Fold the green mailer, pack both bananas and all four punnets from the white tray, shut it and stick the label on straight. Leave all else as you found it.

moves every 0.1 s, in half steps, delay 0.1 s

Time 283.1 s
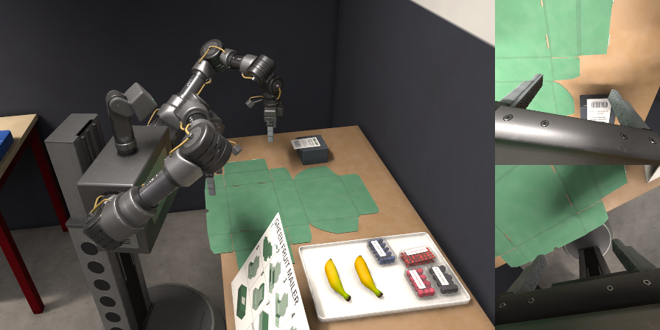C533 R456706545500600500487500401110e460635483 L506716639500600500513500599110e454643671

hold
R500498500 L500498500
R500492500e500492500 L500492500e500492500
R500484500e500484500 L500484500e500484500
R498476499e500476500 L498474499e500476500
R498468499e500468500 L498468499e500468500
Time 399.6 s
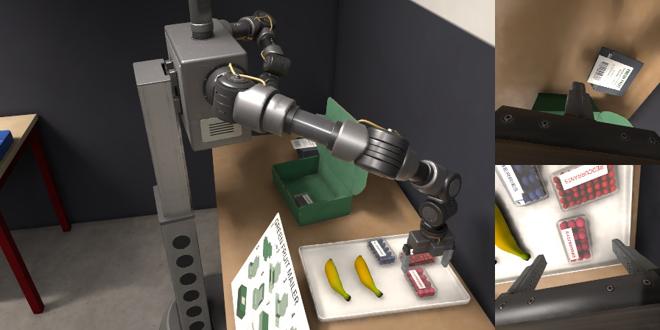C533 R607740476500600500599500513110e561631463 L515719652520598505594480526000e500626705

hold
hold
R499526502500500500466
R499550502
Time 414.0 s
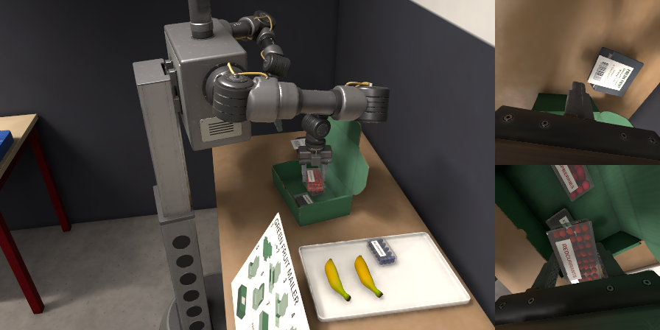C533 R538726573500600500600500502057e569631524 L515719652520598505594480526000e500626705

R448510606500458500500
R456518595502472501500
R466524582503486500500
R478520556
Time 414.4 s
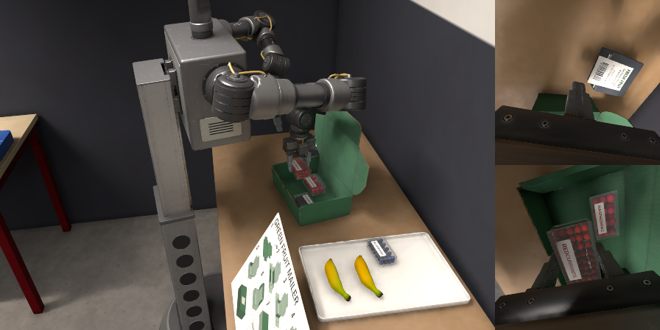C533 R527729597500600500596500528057e558635551 L515719653520598505594480526000e500626705

R491510526
hold
hold
hold
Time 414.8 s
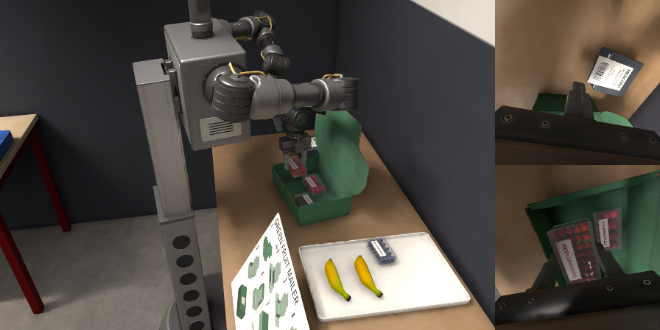C533 R526731600500600500596500529057e556636554 L515719652520598505594480526000e500626705

R500536500e491518506
R499574502
R497592500
R498586499500500500500
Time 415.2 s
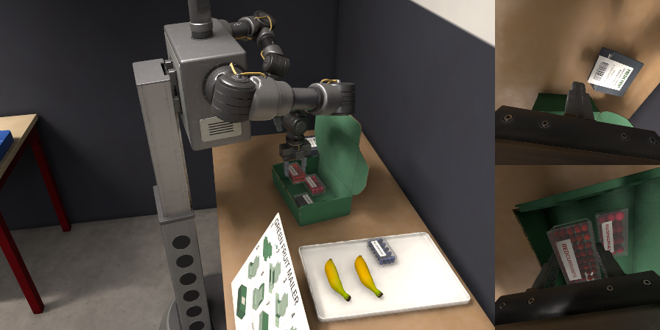C533 R526743600500600500596500528057e552644554 L515719653520598505594480526000e500626705

R500566497
R498544499e483544492
R498530499e487536490
R500526497
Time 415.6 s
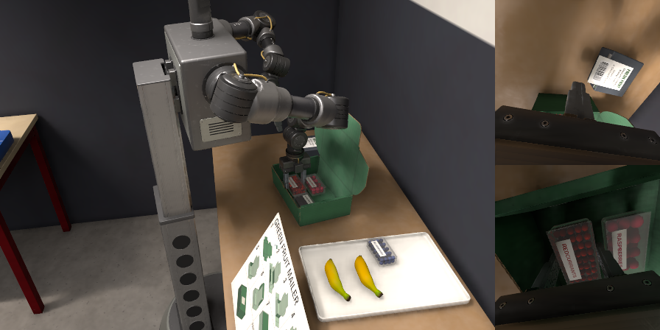C533 R526753600500600500596500529057e549651554 L515719652520598505594480526000e500626705

R500514500
hold
R500502500
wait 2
R500500500
hold
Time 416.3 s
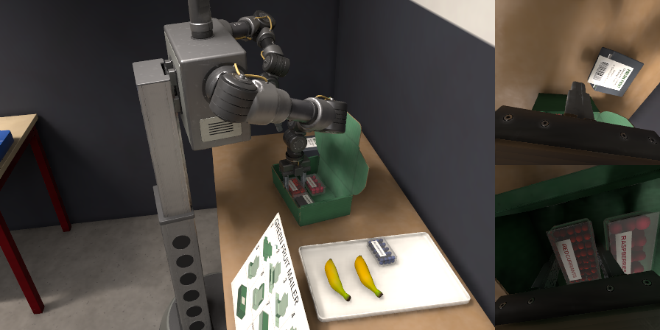C533 R525756600500600500596500529057e548654553 L515719652520598505594480526000e500626705

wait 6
R500500500500500500515
R500500500500500500512
hold
hold
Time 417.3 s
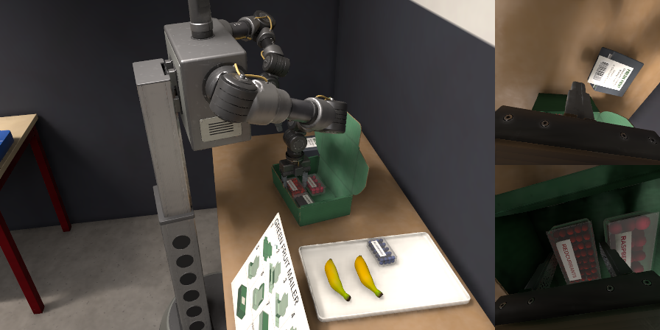C533 R526756600500600500596500529071e548654553 L515719652520598505594480526000e500626705

R500494500
R501472498
R502444497
R502414494
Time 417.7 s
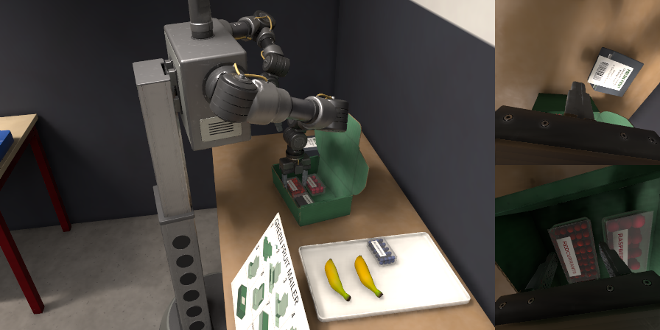C533 R526752600500600500596500528069e549653553 L515719652520598505594480526000e500626705

R505398486500502500500
R516396469e545412484
R525412446e550408467
R545448414497504500500e553438430
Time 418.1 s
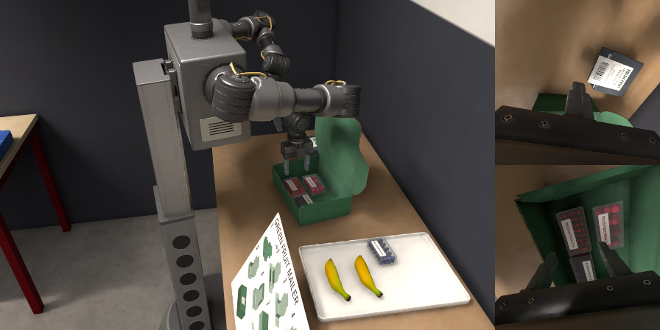C533 R528732596501600501596499528069e557640550 L515719653520598505594480526000e500626705

R557480390e552474394
R567496378499504502500e547484378
R568500376
R566500379500504500500
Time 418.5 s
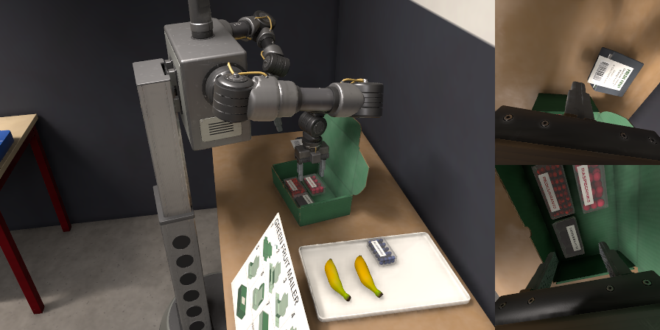C533 R542727570500600500597500525069e569630524 L515719652520598505594480526000e500626705

R562500384500504500500
R563502382
R564502381500504500500
R570502383
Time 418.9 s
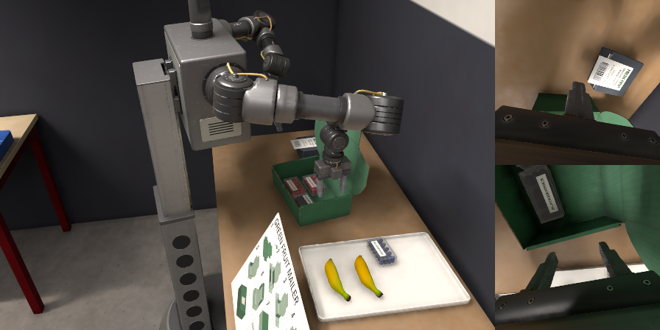C533 R553727549500600500597500523069e572629502 L515719653520598505594480526000e500626705

R577502388500504500500
R588506396
R592514407500504500500
R586530419
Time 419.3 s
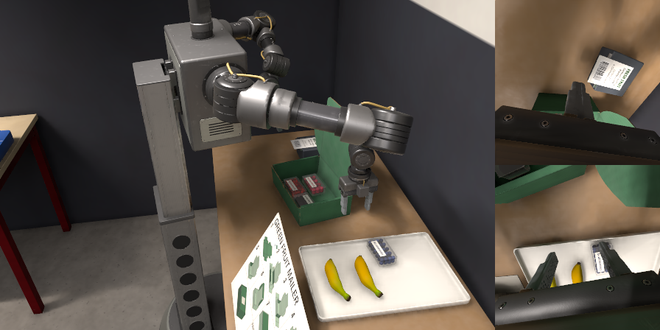C533 R571728526500600500598500521069e568626477 L515719652520598505594479526000e500626705

R573544430
R557552438e491520486
R541550448
R523532470
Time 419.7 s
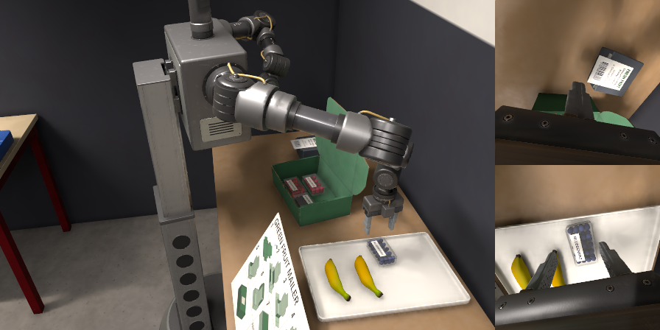C533 R585738512499600500598500520069e565628469 L515719652520598505594480526000e500626705

hold
R500500500498500499500
hold
hold
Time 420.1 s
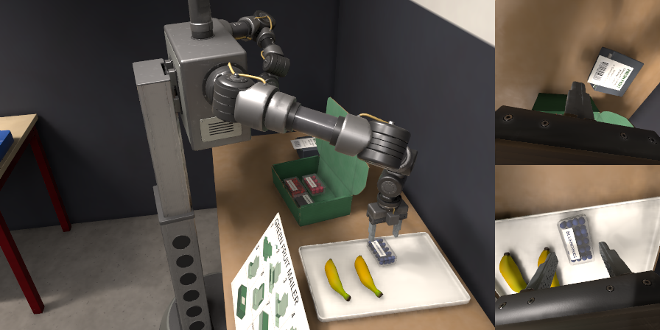C533 R587740509500600500598500520069e564630469 L515719652520598505594480526000e500626705

hold
R500524500500500500506
R500548500
R498550499
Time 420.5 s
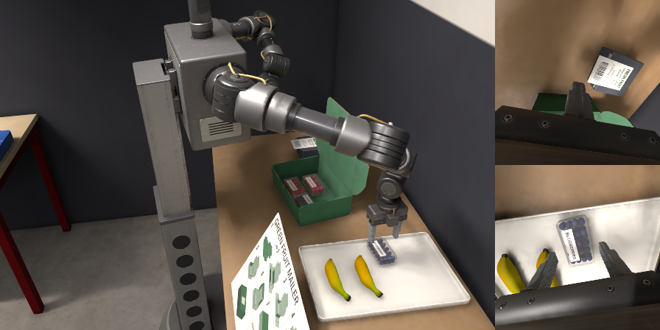C533 R587743509500600500598500520074e564631470 L515719652520598505594480526000e500626705

R501536498
R500528500
R500528500
R498528499
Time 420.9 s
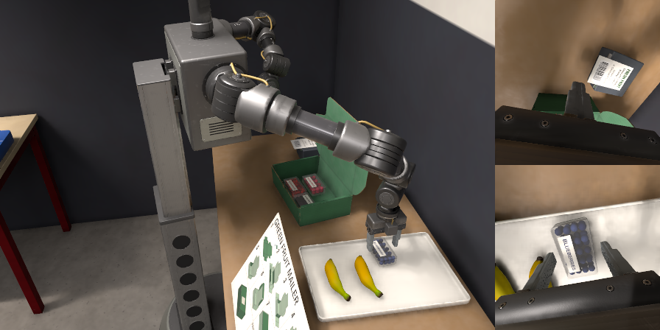C533 R587751509500600500598500520075e564638472 L515719652520598505594480526000e500626705

R500524500
R500516500
hold
hold
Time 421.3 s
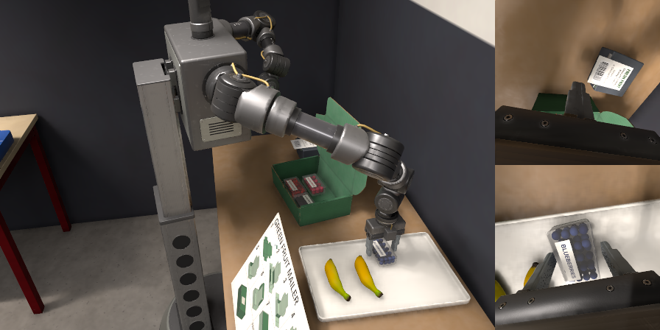C533 R587756509500600500598500520075e563641474 L515719652520598505594480526000e500626705

hold
R500498500500500500478
hold
hold
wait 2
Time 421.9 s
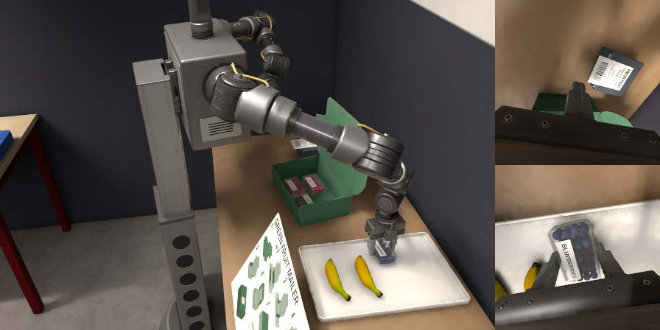C533 R587756509500600500598500520057e563641474 L515719652520598505594480526000e500626705

hold
R500492500500500500495
R500480500
R498456506e507466490
R492426514
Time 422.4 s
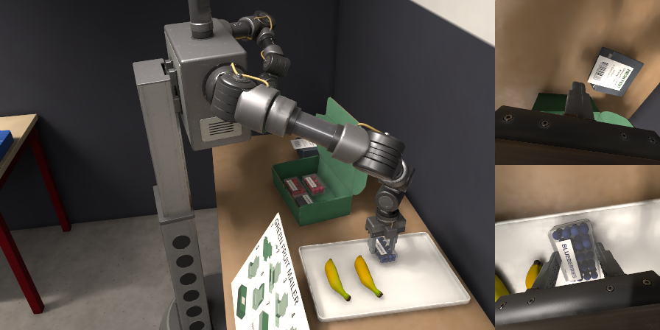C533 R587751509500600500598500520057e564638473 L515719652520598505594480526000e500626705

R481406526
R467404538
R448418549500498500500
R426434562500496500500e512466517
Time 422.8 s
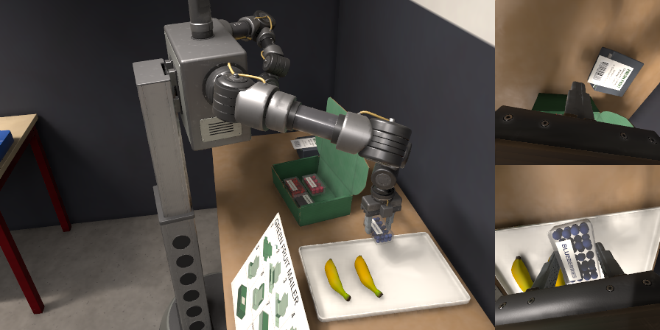C533 R582734515501600500598499520057e565629470 L515719652520598505594480526000e500626705

R409456574499496502500e519482542
R406476585500496503500e522500561
R414490598500494503500e524512588
R433494610500494500500e523516612
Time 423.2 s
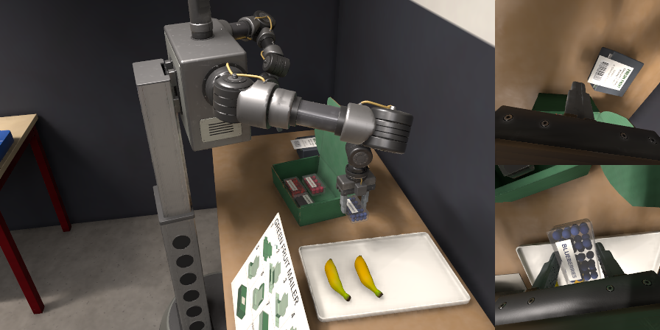C533 R562726534500600500597500524057e569626482 L515719652520598505594480526000e500626705

R456496619500494500500e518514626
R475498626e510510630
R485502624500496500500
R487508620500496500500
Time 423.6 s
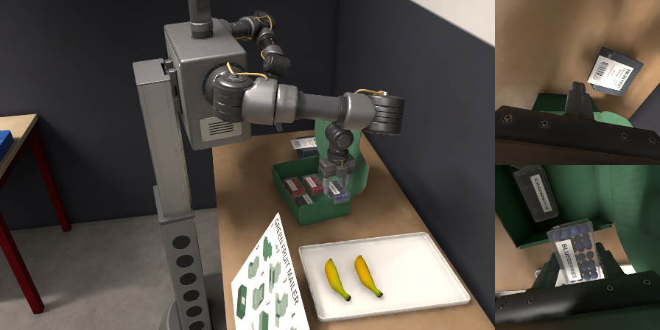C533 R555726556500600500596500526057e572628502 L515719652520598505594480526000e500626705

R485516604
R484522588
R487520560
R492510527
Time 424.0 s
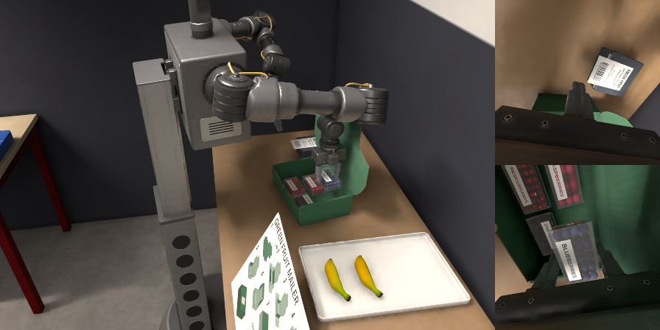C533 R552730577500600499596500528057e569632524 L515719653520598505594480526000e500626705

hold
hold
hold
hold
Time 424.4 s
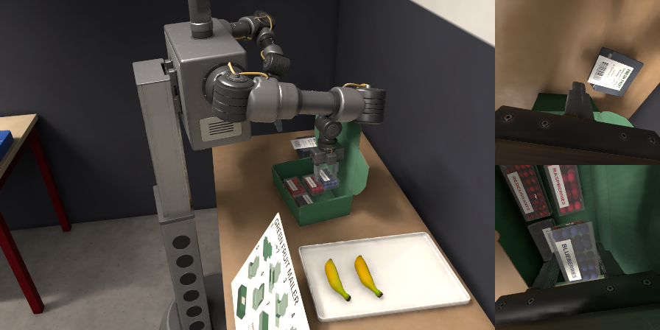C533 R552730578500600500596500528057e568634527 L515719652520598505594480526000e500626705

hold
R500536500
R500572497e488544503
R501592496e482554507
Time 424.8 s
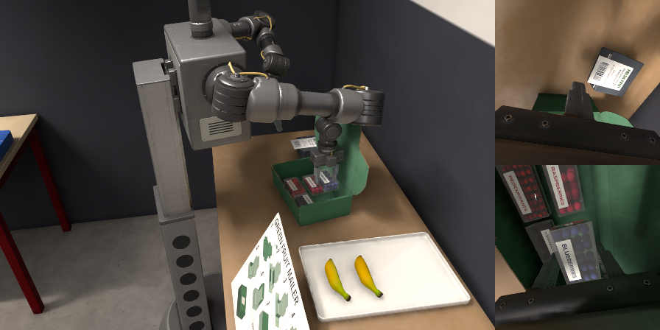C533 R552735578500600499596500528057e567635528 L515719653520598505594480526000e500626705

R502586497
R501568498
R500546500
R500532500
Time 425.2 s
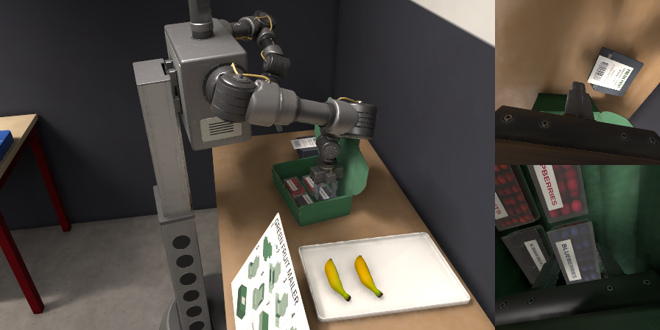C533 R552752578500600499596500528057e563648530 L515719652520598505594480526000e500626705

R497526500
R500516500
R500506500
hold
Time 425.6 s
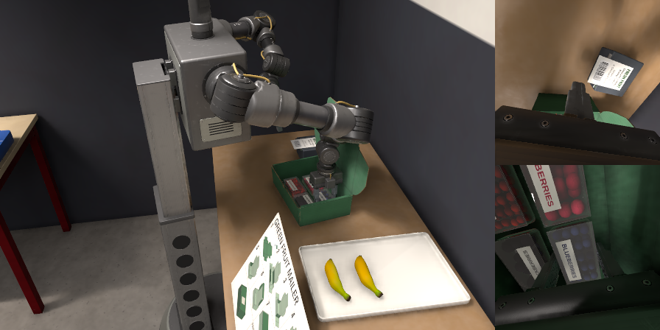C533 R552756578500600500596500528057e561650530 L515719652520598505594480526000e500626705

hold
R500500500
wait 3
R500500500500500500514
R500500500500500500511
hold
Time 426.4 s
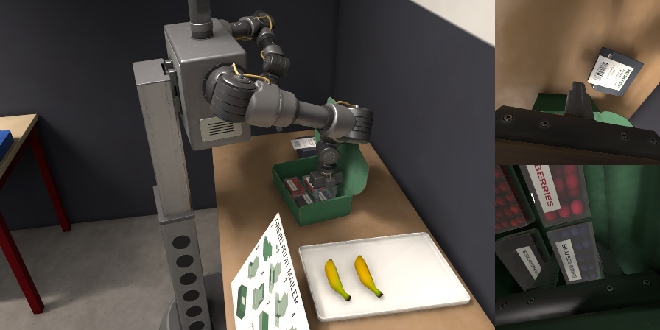C533 R552756578500600500596500528057e561650530 L515719652520598505594480526000e500626705

hold
R500490500
R500468500
R500440497
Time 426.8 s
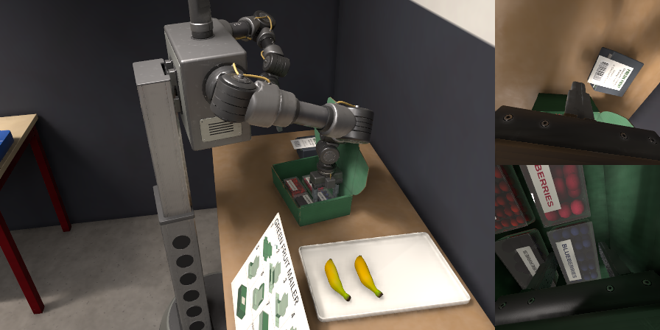C533 R552755578500600500596500528068e562650530 L515719652520598505594480526000e500626705

R500414490
R502400481e531430468
R505398466500502500500e530428460
R509414442499504502500e528434439
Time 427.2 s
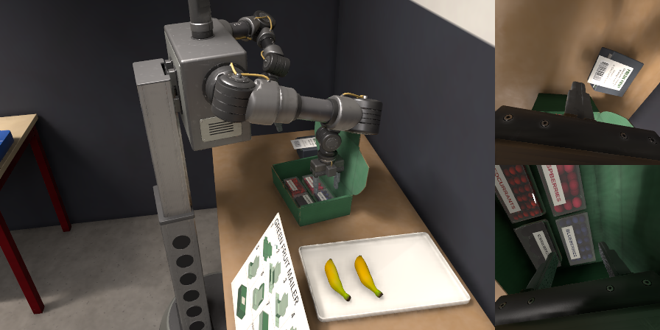C533 R552739576501600500596499528068e567639526 L515719652520598505594480526000e500626705

R516452405499504502500e522458407
R521484378499506502500e514476381
R524500365
R524502365500506500500
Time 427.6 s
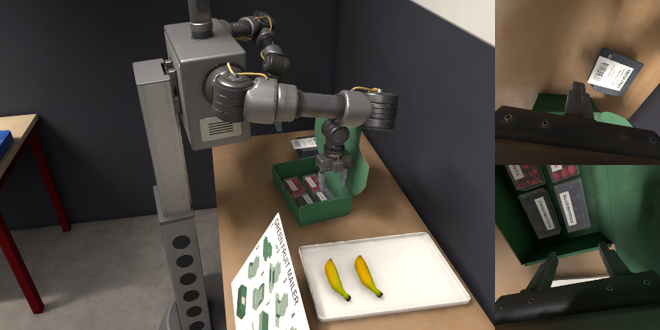C533 R556727556500600500597500524068e571629501 L515719653520598505594480526000e500626705

R522504367500506500500
R521502368500506500500
R520502370e464480371
R521504368499504502500
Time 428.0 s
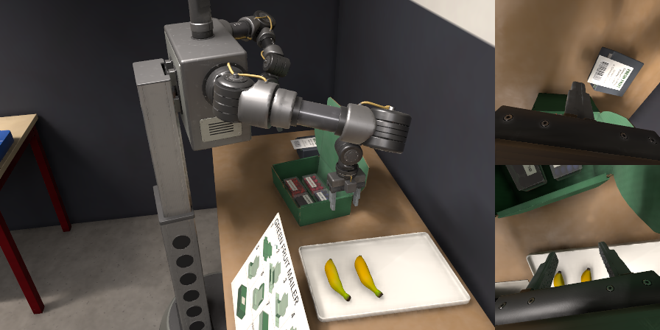C533 R560728531500600500598499521068e568628479 L515719652520598505594480526000e500626705

R522510371500506500500
R521520376500506500500
R518530389500504500500
R516540405
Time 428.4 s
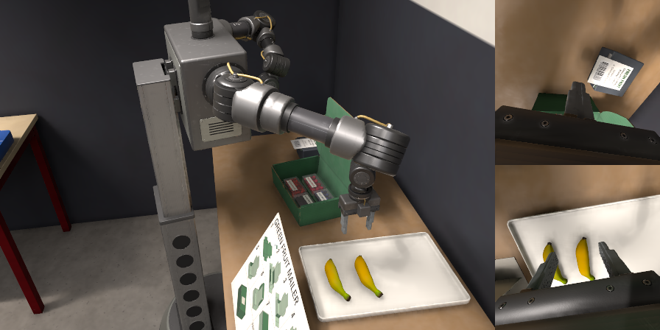C533 R565731501500600500598500517068e555626451 L515719652520598505594480526000e500626705

R513550420e467514460
R510548440e480512477
R506528469
R502506491
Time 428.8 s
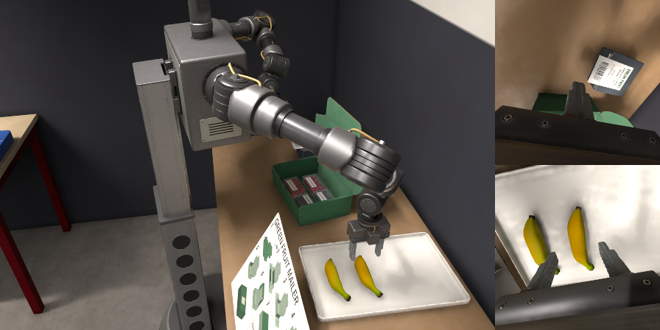C533 R568740486500600500599500517068e550628445 L515719652520598505594480526000e500626705

hold
hold
hold
hold
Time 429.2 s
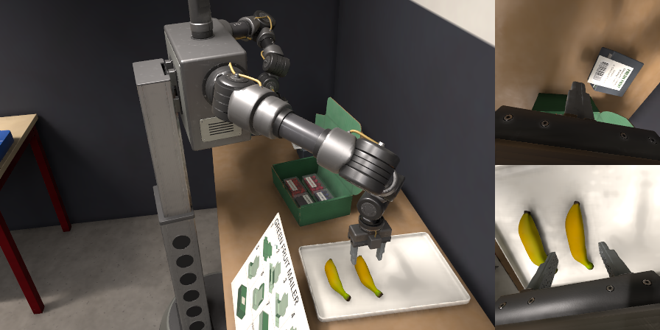C533 R568740486500600500599500517068e550628445 L515719652520598505594480526000e500626705

R499528502500502500489
R498552503
R498552503500502500500
R499538502
